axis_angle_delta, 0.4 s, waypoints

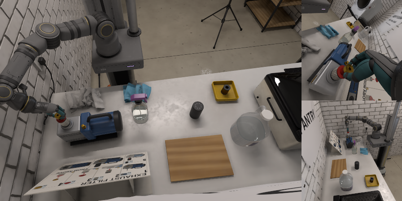R 493 -216 234, 1 -1 -100, 13 99 0, 21, tips 13 22 105, 18 57 105, 3 55 105. Base. Camera 882 142 923, -51 6 -86, 14 99 -2

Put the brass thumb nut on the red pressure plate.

position: 0.1 0.0 -0.5; gripper: 0.6; thumb: 0.0 1.3 -0.4; index: 0.0 -1.0 -0.3; middle: 0.0 -0.3 -0.1
base: 0.0 -0.1 0.0
